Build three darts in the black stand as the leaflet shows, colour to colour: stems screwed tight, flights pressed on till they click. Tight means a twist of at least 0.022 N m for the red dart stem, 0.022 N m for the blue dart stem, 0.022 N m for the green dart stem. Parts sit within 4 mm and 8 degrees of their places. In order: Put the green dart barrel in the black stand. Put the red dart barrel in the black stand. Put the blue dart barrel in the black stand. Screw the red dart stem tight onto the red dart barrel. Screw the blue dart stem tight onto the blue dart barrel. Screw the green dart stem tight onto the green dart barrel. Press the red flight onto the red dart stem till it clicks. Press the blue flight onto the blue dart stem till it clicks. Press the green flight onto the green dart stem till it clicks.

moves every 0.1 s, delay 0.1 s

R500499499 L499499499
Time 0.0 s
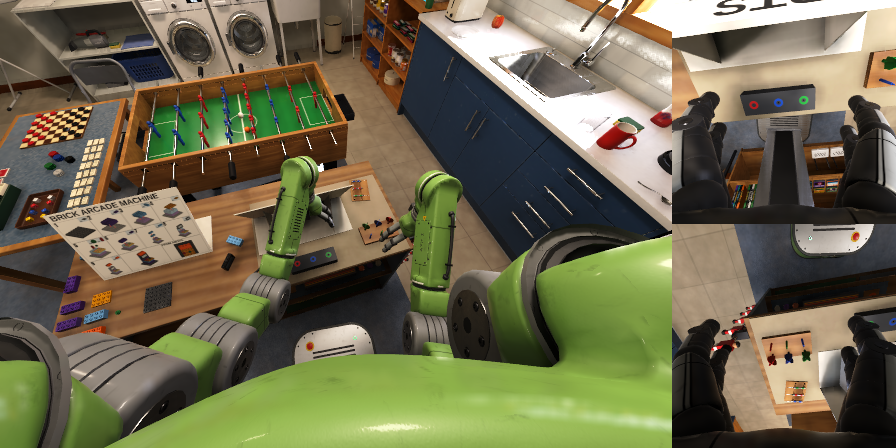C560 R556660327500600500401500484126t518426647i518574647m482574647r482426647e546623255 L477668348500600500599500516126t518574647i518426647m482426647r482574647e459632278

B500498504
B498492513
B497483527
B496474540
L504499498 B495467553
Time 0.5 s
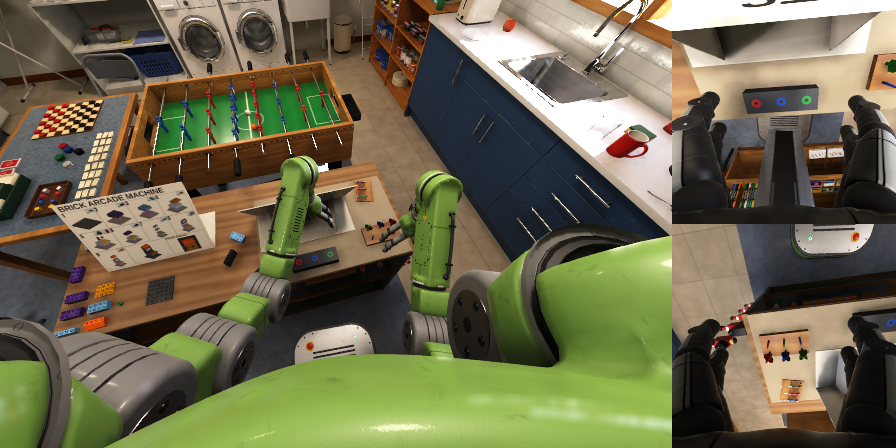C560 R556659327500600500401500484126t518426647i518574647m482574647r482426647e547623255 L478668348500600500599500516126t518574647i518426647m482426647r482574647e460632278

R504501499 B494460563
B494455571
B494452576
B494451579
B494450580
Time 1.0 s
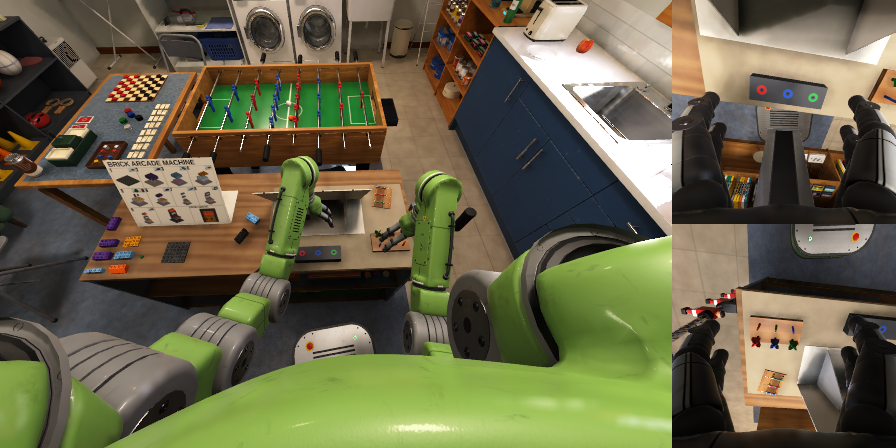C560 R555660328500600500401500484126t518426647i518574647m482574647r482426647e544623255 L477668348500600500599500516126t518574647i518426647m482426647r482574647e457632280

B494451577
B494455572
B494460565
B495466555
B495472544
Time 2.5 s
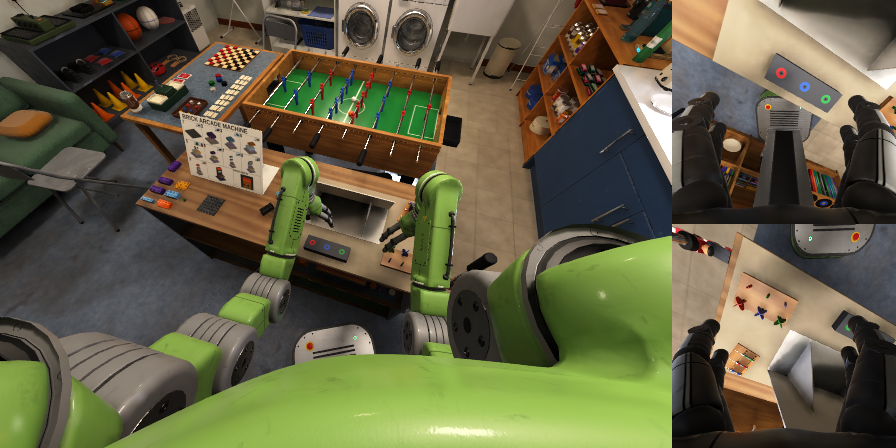C560 R556660327500600500401500484126t518426647i518574647m482574647r482426647e546623255 L477668348500600500599500516126t518574647i518426647m482426647r482574647e459632278

R499514499e500515501 L498514499e500515501
R499521499e500522500 L498522499e500521500
R499526499e500525500 L499526499e500523499
R499528499e500527500 L500527499e500524499
R500525499e500525500 L500524499e500524500
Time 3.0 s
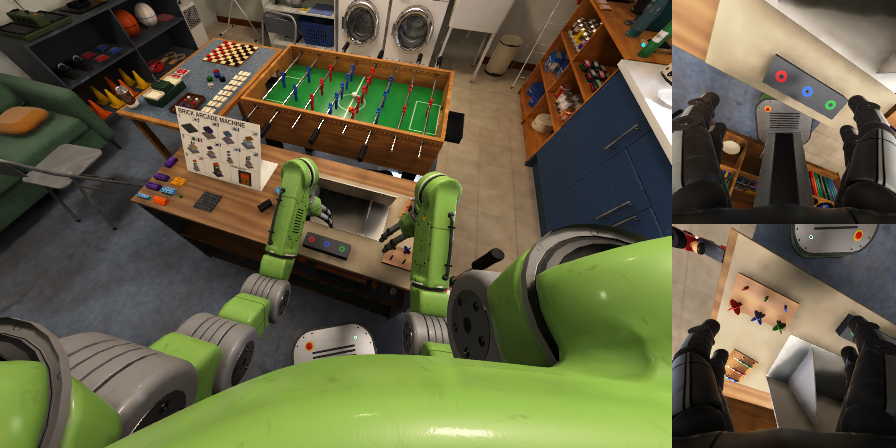C560 R556661327500600500401500484126t518426647i518574647m482574647r482426647e546623255 L477670348500600500599500516126t518574647i518426647m482426647r482574647e459631277

R500522499e500523501 L500522499e500524501
R500522498e500523501 L500522499e500524501
R499523498e500524501 L500523499e500524500
R499522499e500524501 L499523499e500523500
R500522499e500523501 L499522499e500523500
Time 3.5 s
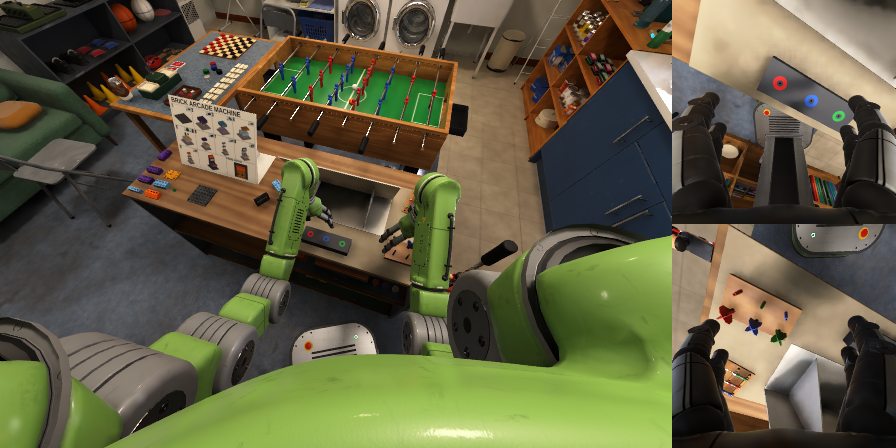C560 R555661327500600500401500484126t518426647i518574647m482574647r482426647e546623255 L477670348500600500599500516126t518574647i518426647m482426647r482574647e459631277

R500519499e500520501 L499519499e500522501
R500513499e500515501 L500512499e501517502
hold
L500500499
hold
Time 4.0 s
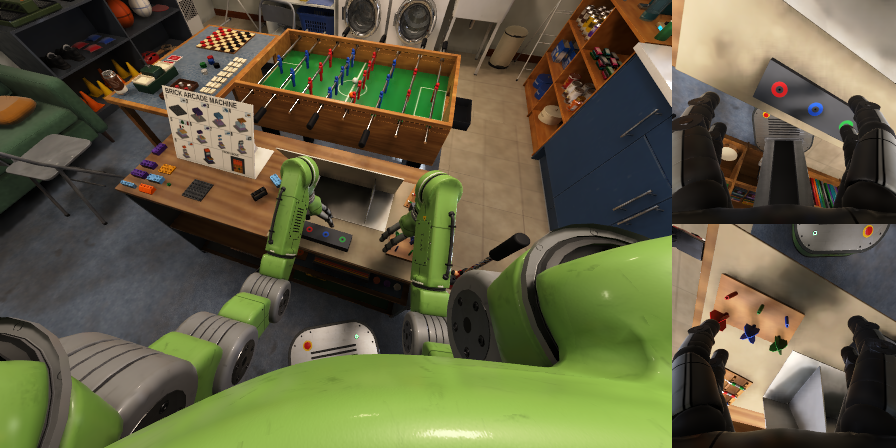C560 R556660327500600500401500484126t518426647i518574647m482574647r482426647e546624255 L477668348500600500599500516126t518574647i518426647m482426647r482574647e459632278

hold
R499500499500499500500 L500499498500501500500t500499500i500501500m500501500r500499500
R499503501499496499500t500506500i500494500m500494500r500506500 L506498497502505500500t500494500i500506500m500506500r500494500
R500506505499491499500t500512500i500489500m500489500r500511500e501496506 L515496494504511500500t500488500i500512500m500512500r500488500e502503497
R505510514498485498500t500511500i500489500m500489500r500511500e502493514 L528493489507522500500t500489500i500512500m500512500r500488500e508507488
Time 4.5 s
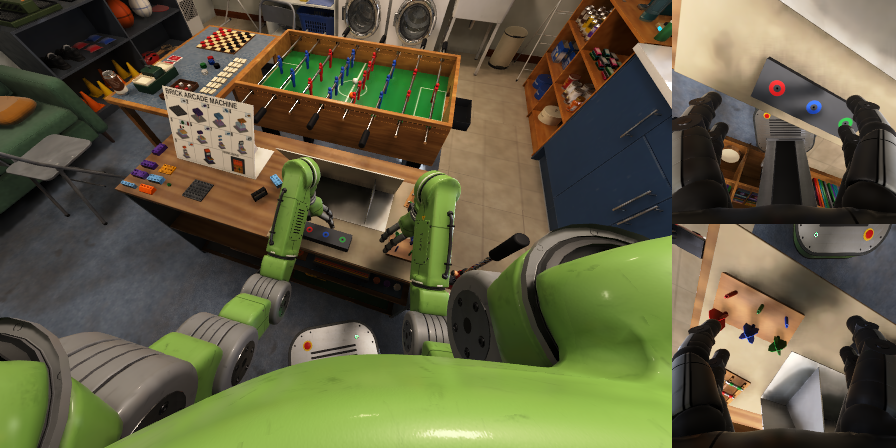C560 R556661328501600499402501480125t518430647i518570647m482570647r482430647e546624256 L479668347500600501599500512124t518570647i518430647m482430647r482570647e459632277

R510513523497482497500t500509499i500489499m500489499r500511499e503494524 L540490484510531500500t500491500i500511500m500511500r500489500e510508482
R517513534497480497500t500506500i500489500m500489500r500511500e505497536 L549489481512539498500t500494500i500511500m500511500r500489500e509508479
R523513542498480497500t500505500i500489500m500489500r500511500e507498543 L554487480513542496500t500495500i500511500m500511500r500489500e507506479
R527512547499481497500t500505500i500488500m500488500r500512500 L555486480512544493500t500495500i500511500m500511500r500489500
R528512549499482497500t500507500i500489500m500489500r500511500 L554486480511543491500t500493500i500511500m500511500r500489500
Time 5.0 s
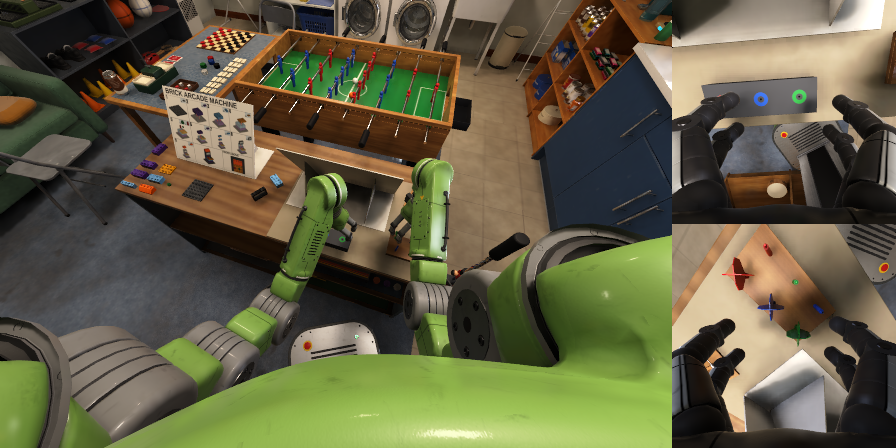C560 R563668344506600494414502449093t518443647i518552647m482552647r482448647e548621270 L502662340509598518588501452093t518557647i518448647m482448647r482552647e463636268

R528511549500482497500t500508500i500489500m500489500r500511500 L550488482509541490500t500492500i500511500m500511500r500489500
R527511549500482496500t500509500i500488500m500488500r500512500 L545489484507537490500t500491500i500512500m500512500r500488500
R526512547500481496500t500509500i500488500m500488500r500512500 L533491488505528492500t500491500i500512500m500512500r500488500
R525513544500482496500t500509500i500488500m500488500r500512500 L521494492503518494500t500491500i500512500m500512500r500488500
R520514535501485497500t500509500i500488500m500488500r500512500 L509497496t500492500i500512500m500512500r500488500
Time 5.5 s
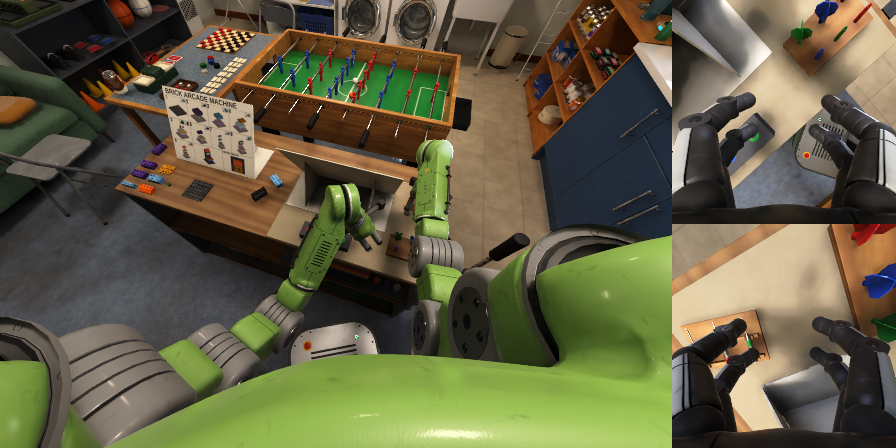C560 R578675368513599493435503424063t518456647i518535647m482535647r482465647e554617295 L525657332535592517543501410063t518544647i518465647m482465647r482535647e466636264

R514513525501488497500t500510500i500488500m500488500r500512500 Lt500490500i500512500m500512500r500487500
R508511513501492498500t500512500i500487500m500487500r500513500 L499499498500500499500t500488500i500513500m500513500r500487500
R503507506t500512500i500494500m500494500r500506500 Lt500488500i500506500m500506500r500494500
Rt500512500i500494500m500494500r500506500 Lt500487500i500506500m500506500r500494500
Rt500512500 Lt500490499i500502499m500502499r500498499
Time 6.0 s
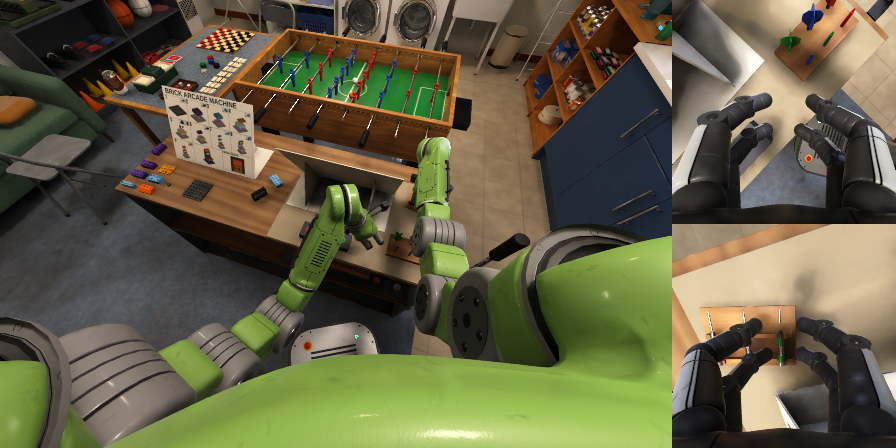C560 R583681378516599494447504415031t518473647i518520647m482520647r482480647e557614306 L526657331538591516539500408032t518528647i518480647m482480647r482520647e466636264

Rt500505498i500489497m500489497r500511497 Lt500494498i500512497m500512497r500489497
Rt500502500i500499500m500499500r500501500 Lt500498500i500502500m500502500r500499500
Rt500503499i500497499m500497499r500503499 Lt500497499i500503499m500503499r500497499
Rt500511498i500489496m500489496r500511496 Lt500489497i500512495m500512495r500488495
Rt500501501i500502501m500502501r500498501 Lt500498501i500497501m500497501r500503501
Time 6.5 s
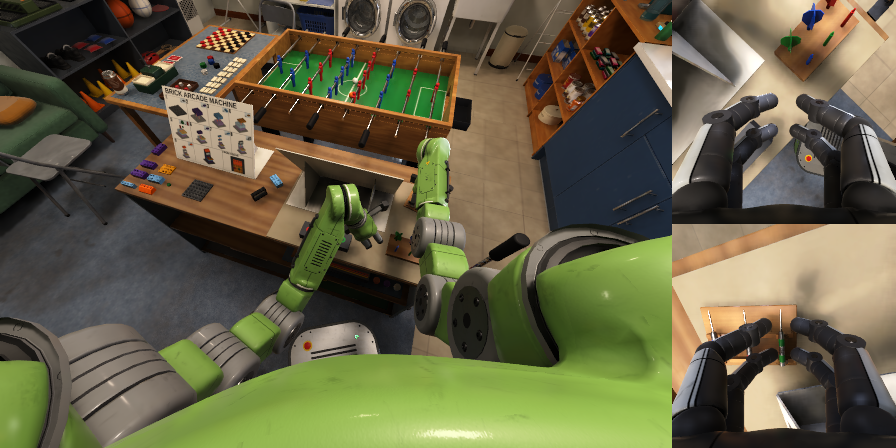C560 R583681378516599495447505415016t518482646i518514646m482514646r482486646e557615305 L526657331538591516539500408016t518518646i518486646m482486646r482514646e466636264

Rt500499501 Lt500497499i500504498m500504498r500495498
Lt500504502i500491503m500491503r500509503
Ri500504501m500504501
Ri500502500m500502500r500498500
R499498498 L498499498
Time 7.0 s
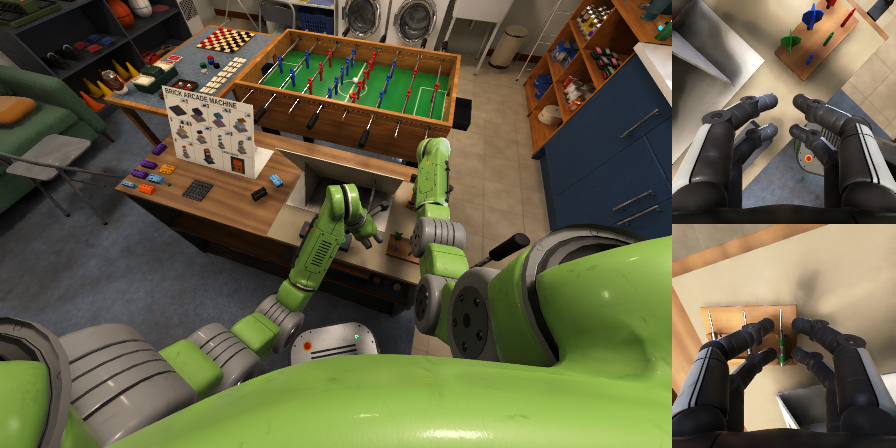C560 R583681378516599495447505416017t518483647i518516647m482516647r482484647e557615305 L526657331538591516539500408016t518516646i518485646m482485646r482515646e466636264

hold
hold
hold
R500502501499499501500
R500505502497499502500
R501509503497499502500
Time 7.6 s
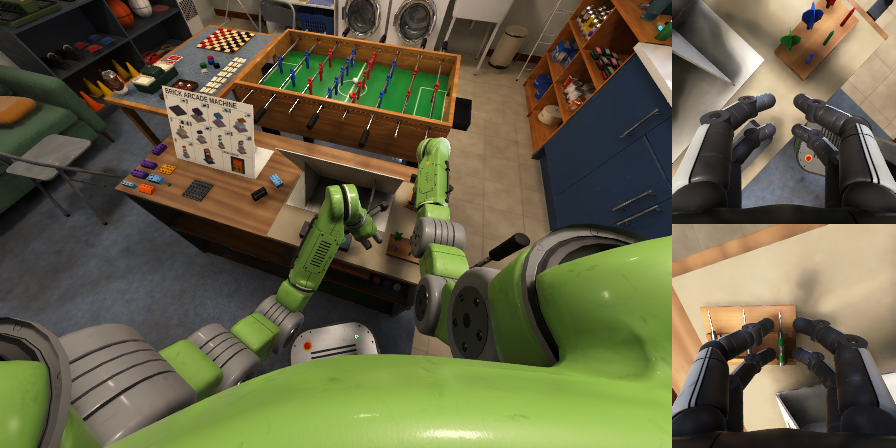C560 R583681378516599495447504415018t518483647i518517647m482517647r482483647e557614306 L526657331538591516539500408017t518517646i518483646m482483646r482517646e466636264

R500512501498500501500
R499510500
R499506499500500500500
hold
hold
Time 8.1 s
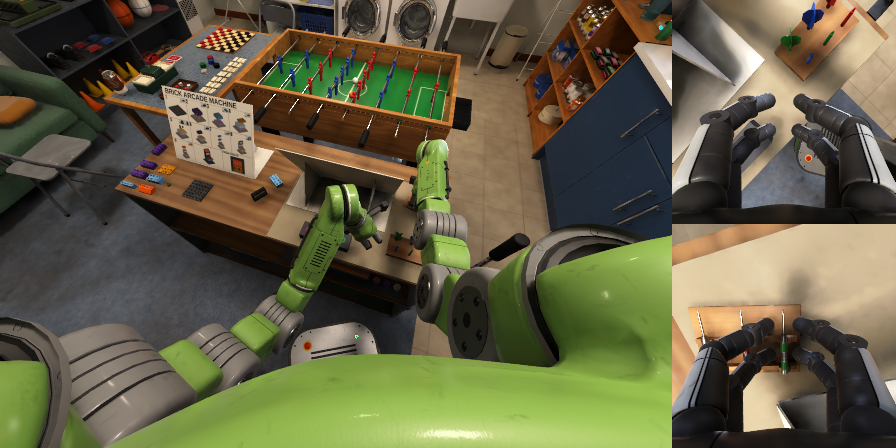C560 R583686379514599491447500415018t518483647i518517647m482517647r482483647e558613309 L526657331538591516539500408017t518517646i518483646m482483646r482517646e465636264

hold
Rt500503500i500497500m500497500r500503500
Rt500505500i500495500m500495500r500505500
Rt500505500i500495500m500495500r500505500
Rt500505500i500495500m500495500r500505500
Rt500505500i500495500m500495500r500505500
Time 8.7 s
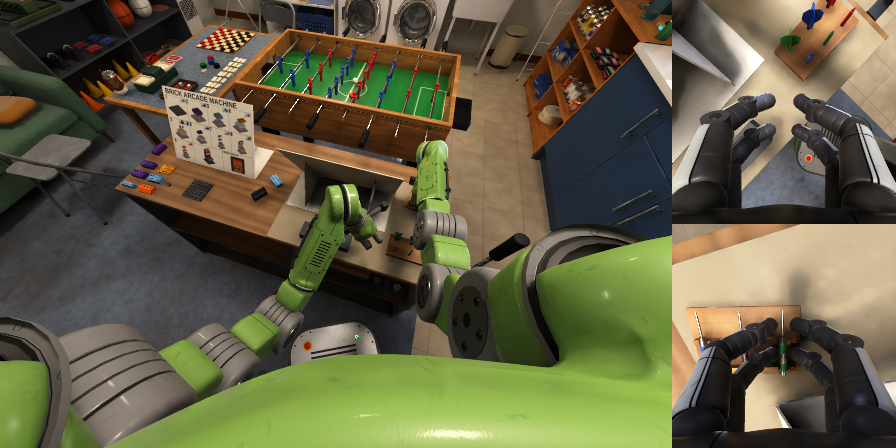C560 R583686379514599491447500415010t518487647i518513647m482513647r482487647e558613309 L526657331538591516539500408017t518517646i518483646m482483646r482517646e465636264

Rt500505500i500495500m500495500r500505500
Rt500505500i500494500m500497500r500501500
Rt500501500i500498499m500497499r500503499
Rt500503498i500495497m500492496r500508496
Rt500506496i500490494m500488494r500513494
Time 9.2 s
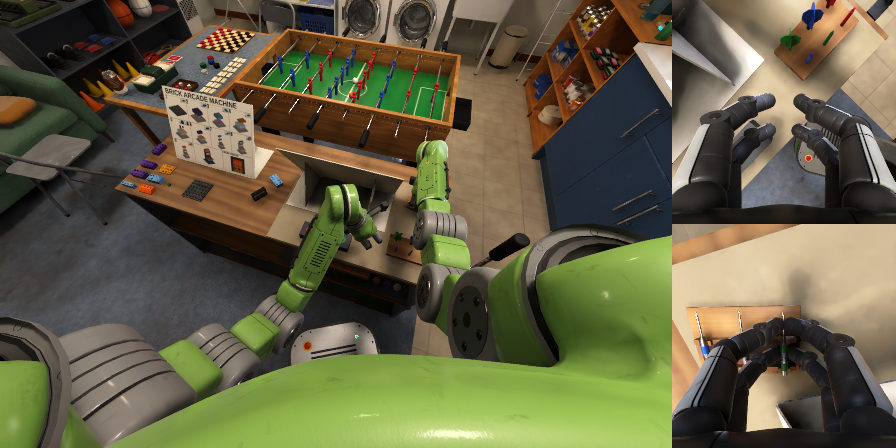C560 R583686379514599491447500415000t518493647i518507647m482510648r482489648e558613310 L526657331538591516539500408017t518517646i518483646m482483646r482517646e466636264

Ri500490495m500487494r500514494
R499496499t500506497
R499492499
R499484499
R499478498
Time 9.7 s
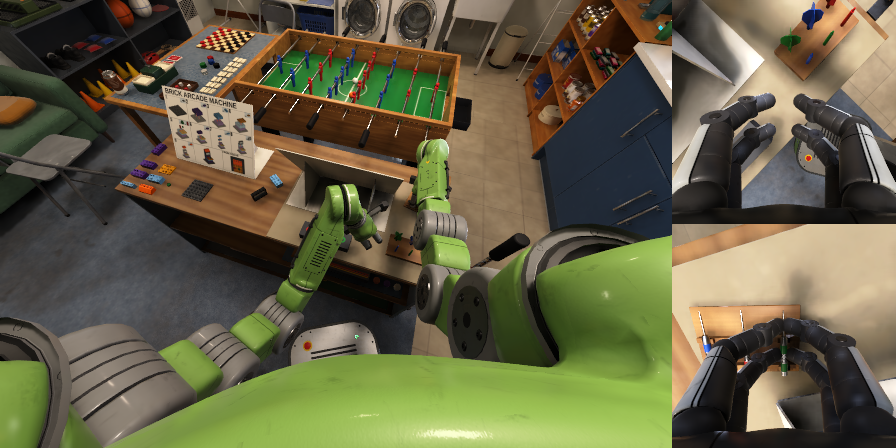C560 R583685379514599491448500415000t518494645i518506645m482509647r482490647e558613309 L526657331538591516539500408017t518517646i518483646m482483646r482517646e465636264

R499477499
R500481499
R500489499
hold
R499499499
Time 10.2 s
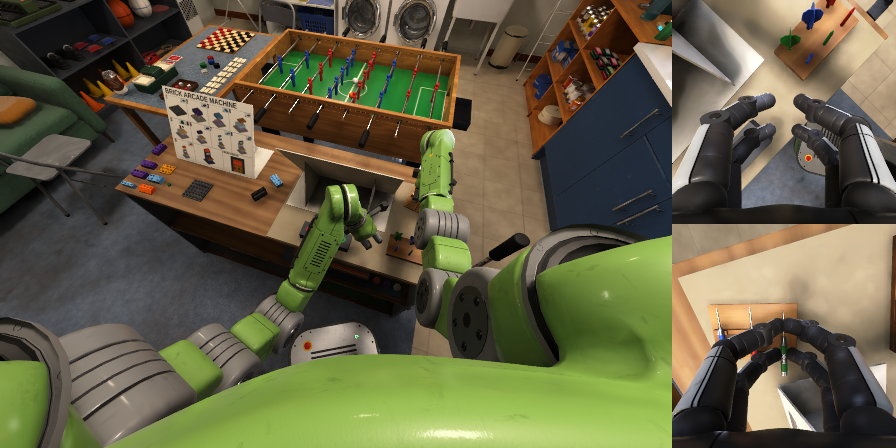C560 R584676379514599492448500415000t518494645i518506645m482509647r482490647e558611309 L526657331538591516539500408017t518517646i518483646m482483646r482517646e466636264

hold
R498498498
R497496493501496502500
R494493487503491504500
R489489476504483508500
R485484466505476512500
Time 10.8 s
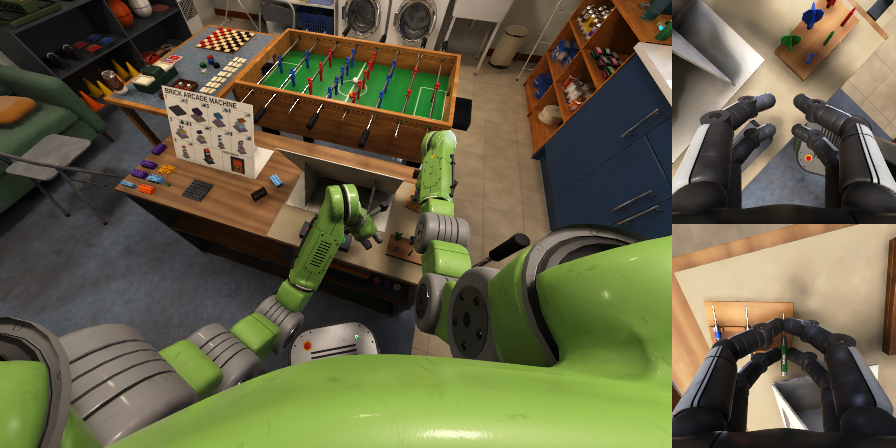C560 R582675377512599494453500412000t518494645i518506645m482509647r482490647e557612305 L526657331538591516539500408017t518517646i518483646m482483646r482517646e465636264

R482481458504470515500
R480479454503467518500
R478479453500465519500
R477480455498466519500
R473485459496470520500
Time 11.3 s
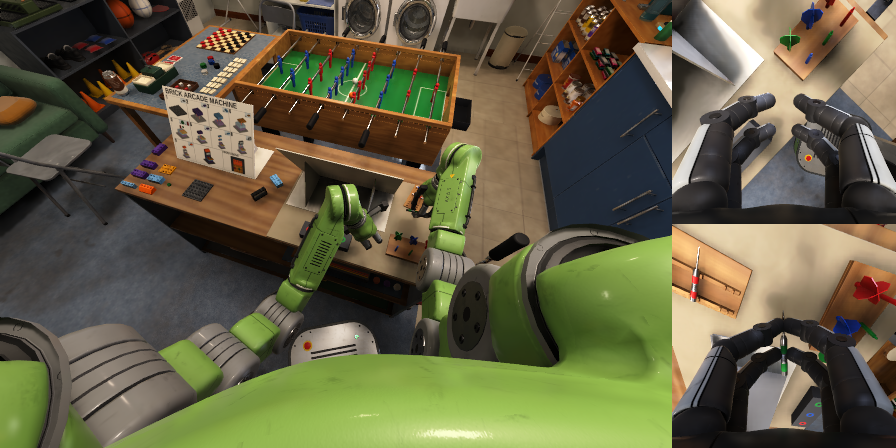C560 R572666357486599501502501400000t518494645i518506645m482509647r482490647e556614285 L526657331538591516539500408017t518517646i518483646m482483646r482517646e466636265

R468491465494476520500
R461500473493484520500
R455507480492491519500
R454511485492496517500
R459512489493498515500
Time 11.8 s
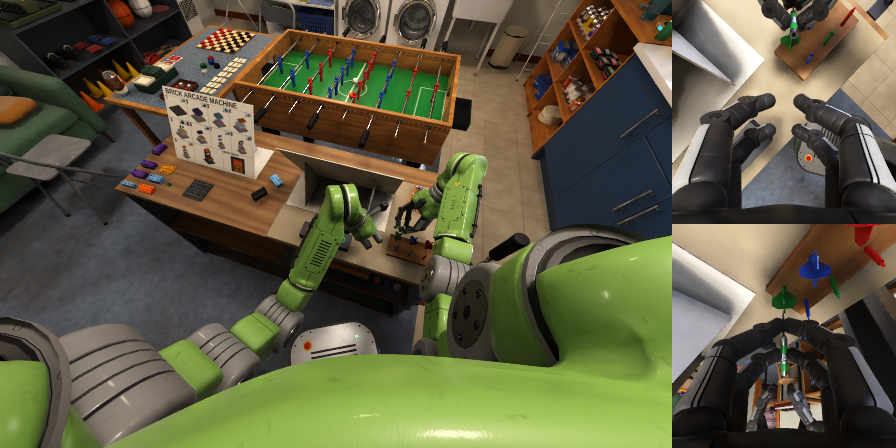C560 R554663341457589483538501408000t518494645i518506645m482509647r482490647e555609279 L526657331538591516539500408017t518517646i518483646m482483646r482517646e466636265

R469510492495500512500
R480506494496500508500
R490502496
R496500498
R498500499500501501500
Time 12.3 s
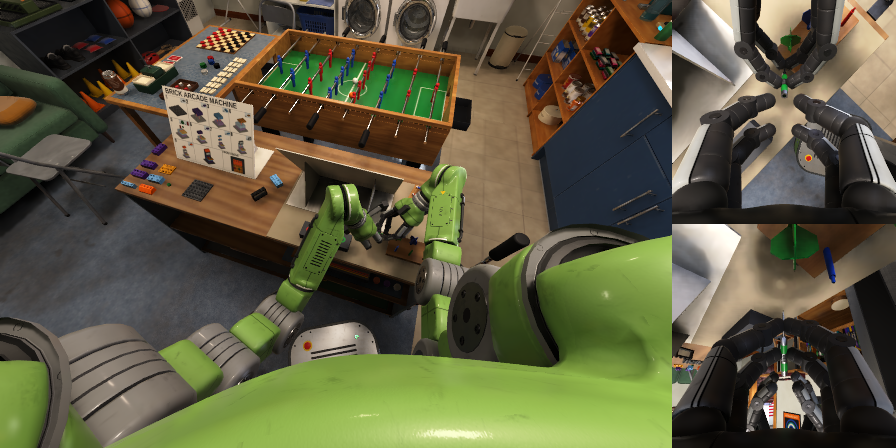C560 R540667337443578475540500408000t518494645i518506645m482509647r482490647e553612279 L526657331538591516539500408017t518517646i518483646m482483646r482517646e466636264

hold
hold
hold
L501503500500501499500
L502507501500501498500
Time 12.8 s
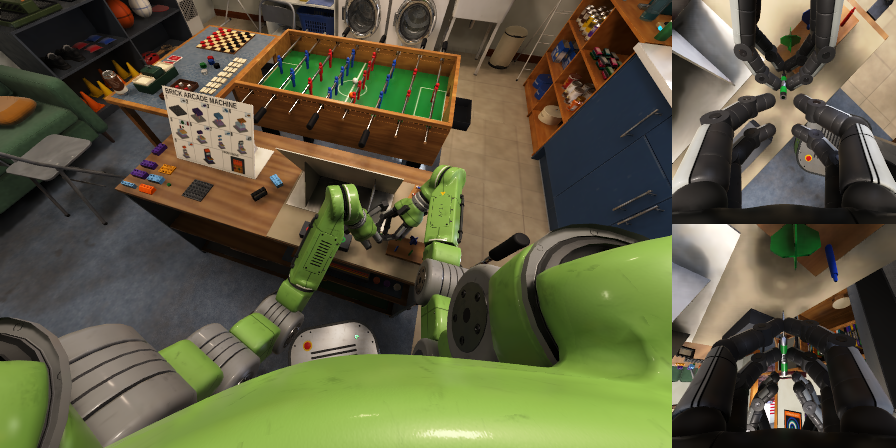C560 R540667337442578476539500408000t518494645i518506645m482509647r482490647e553613279 L526657331538591516539500408017t518517646i518483646m482483646r482517646e466636264

L503511502500500497500
L503511502
L503509501501500499500
L502505500
hold
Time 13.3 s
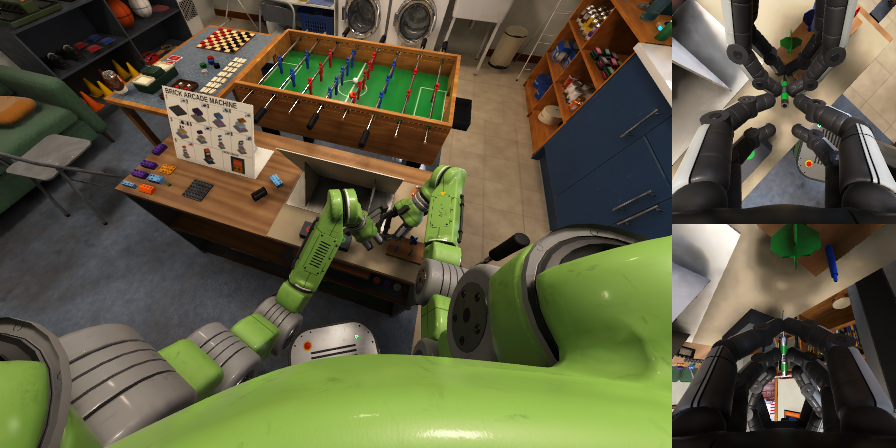C560 R540667337442578476539500408000t518494645i518506645m482509647r482490647e553613279 L528662333540590516538500408017t518517646i518483646m482483646r482517646e465637264

hold
hold
Lt500495500i500504500m500504500r500496500
hold
Lt500495500i500505500m500505500r500495500
Lt500495500i500505500m500505500r500495500
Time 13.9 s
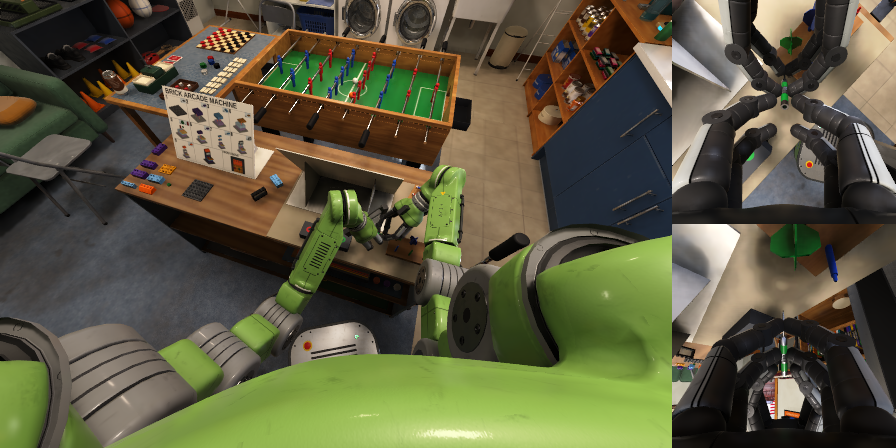C560 R540667337442578476539500408000t518494645i518506645m482509647r482490647e553613279 L528662333540590516538500408012t518513646i518486646m482486646r482515646e465637263

Lt500495500i500505500m500505500r500495500
Ri500491496 Lt500498500i500505500m500505500r500495500
Lt500501500i500500499m500505500r500495500
Li500500499m500505500r500495500
Lt500495498i500505498m500503498r500497498
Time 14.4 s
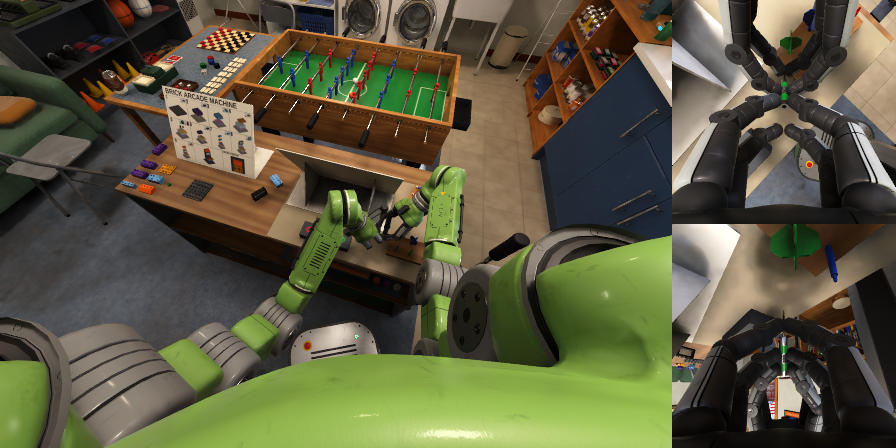C560 R540667337442578476539500408000t518494645i518506645m482509647r482490647e553613279 L528662333540590516538500408006t518511647i518489647m482492647r482508647e465637263

Lt500494498i500508498m500504498r500496498
hold
hold
Rt500504498i500493497m500488495r500512495 Lt500493497i500510496m500507497r500493497
R500498499t500500499i500499499m500494497r500507497 Lt500489495i500515493m500511494r500489494
R502496500t500493501i500507501m500503499r500498499
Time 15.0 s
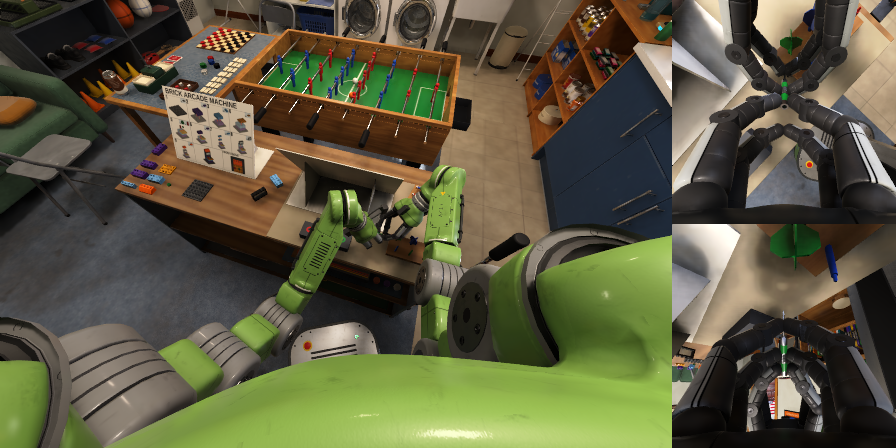C560 R540667337442578476539500408000t518494645i518505645m482509647r482490647e553613279 L528662333540590516538500408004t518510647i518490647m482494646r482507646e465637263

R504494501t500490501i500511501m500507500r500493500
R510490503501501499500t500491501m500508500r500493499
R517488504501504497500i500507501 L499499499500499500500
R528491505502508493500m500503500r500498500 L497498499499495502500
R537497506504512490500 L494498499498490505500
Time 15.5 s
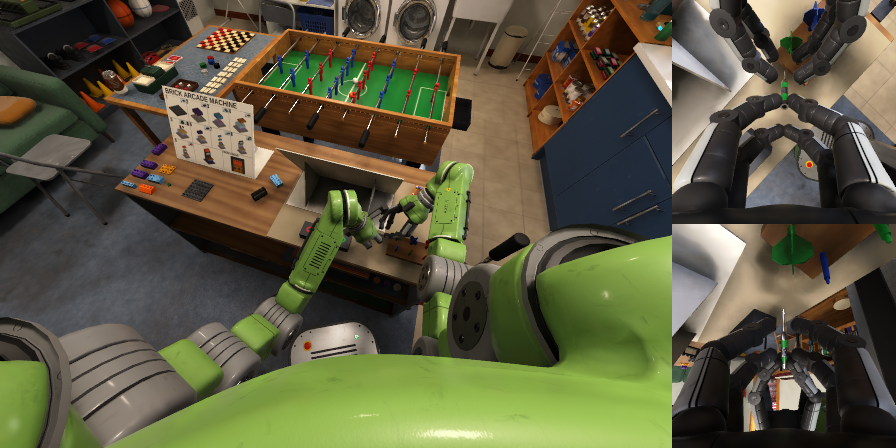C560 R544664339443579478537501407016t518484646i518516646m482516646r482484646e555610280 L528662333540590516539500408003t518510647i518491646m482494645r482506645e465637263

R543503510505517486500 L490497500495480509500
R544508516505520483500 L485496502491471513500
R540510525504522481500 L481495504487464515500
R533511534502522481500 L480495505484461515500
R527511541501521481500 L479495505482460512500
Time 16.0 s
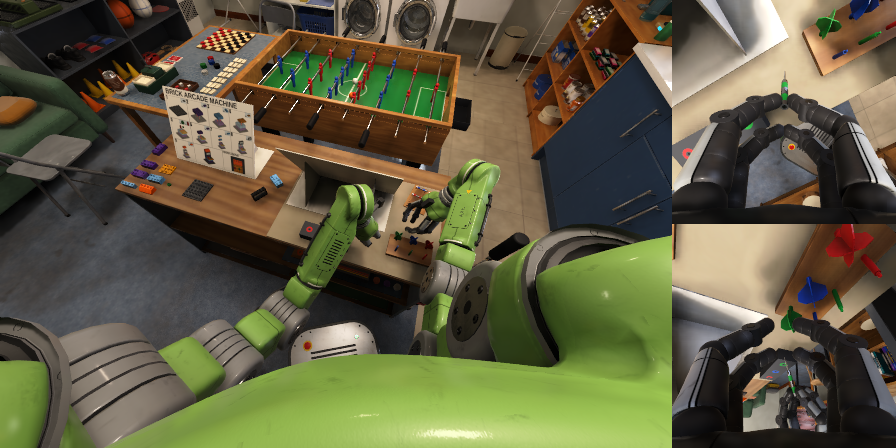C560 R566666347461592498508502400018t518483646i518517647m482517646r482483646e557616279 L522661334518597516571499430003t518509647i518491646m482494645r482506645e470634268

R523511545500520481500 L479495505481461510500
R521510547499521481500 L478496505480461507500
R521510548498522481500 L476496504479462505500
R522511549497522481500 L479499503482467502500
R521512548496520481500 L484503503487475500500
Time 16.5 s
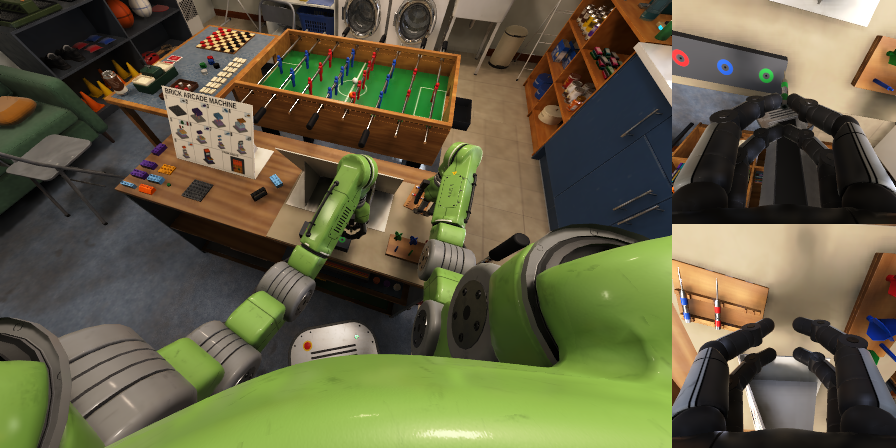C560 R580672370492600504471502404018t518483646i518517647m482517646r482483646e559617294 L510660335500599486600499492003t518509647i518491646m482494645r482506645e473617279

R517513541496517484500 L490506501492484500500
R513512531497513488500 L495506500496493500500
R507510517499508493500 L498504498499498500500e499499503
R502506507 Le500497501
R499503500501501498500
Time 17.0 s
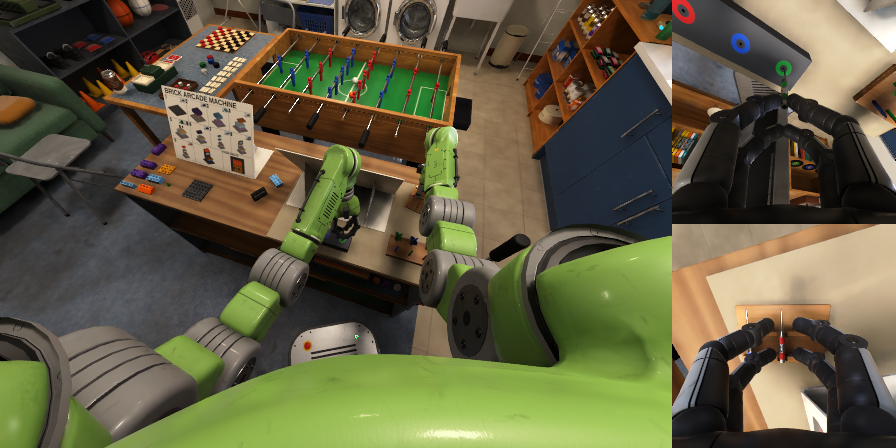C560 R590679387516599495448504415018t518483646i518517647m482517646r482483646e561608315 L506662336505596473598500518003t518509647i518491646m482494645r482506645e470613283

R499500499
L499499499
R499500500
hold
hold
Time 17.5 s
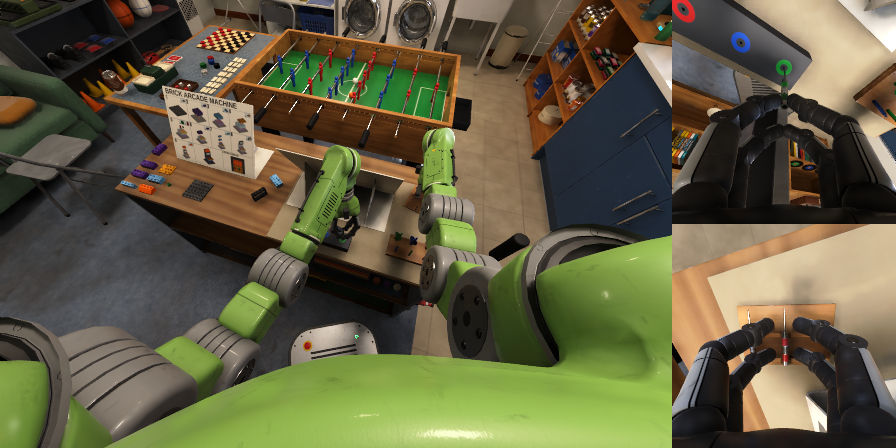C560 R590681389517598496447505415018t518483646i518517647m482517646r482483646e561608317 L506662336505596473598500518003t518509647i518491646m482494645r482506645e470612283

hold
hold
R499498498
R499498498 L499499498
hold
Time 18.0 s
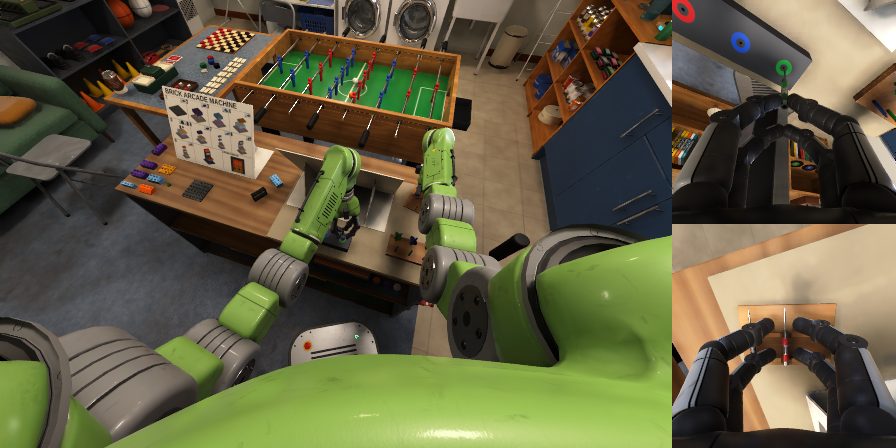C560 R590681389517598496447506415018t518483646i518517647m482517646r482483646e561608317 L506662336505596473598500518003t518509647i518491646m482494645r482506645e470612283

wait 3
L498501498500500499500
L498504498
L498505498500500499500
L499505499e499502500
L499505499e499500500
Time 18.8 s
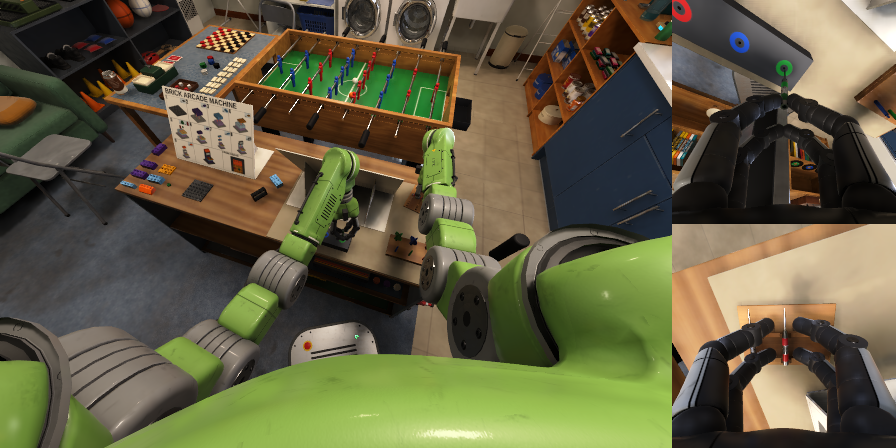C560 R590681389517598496447505415018t518483646i518517647m482517646r482483646e561608316 L506664335506596473598499518003t518509647i518491646m482494645r482506645e470614283

L499505499e499500500
L499505498
L499505499
L499505499
L499504499t500491496i500515493
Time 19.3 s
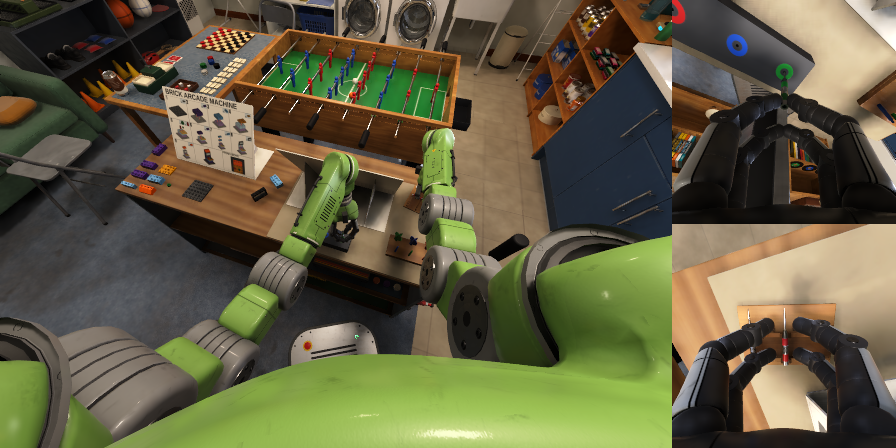C560 R590681389517598496447505415018t518483646i518517647m482517646r482483646e561608316 L506667335506596473598499518003t518509647i518491646m482494645r482506645e469615282

L499504498
L499504499
L499505499
L499505499
L499505499
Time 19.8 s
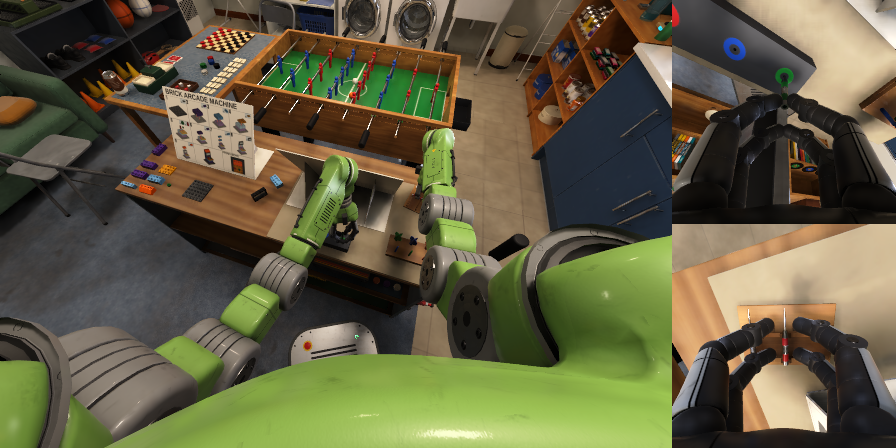C560 R590681389517598496447505415018t518483646i518517647m482517646r482483646e561608316 L506670335506596473598499518003t518510647i518491646m482494645r482506645e469616282

L500504499
hold
hold
hold
R499503498 Lt500493498i500511496m500508497r500493497
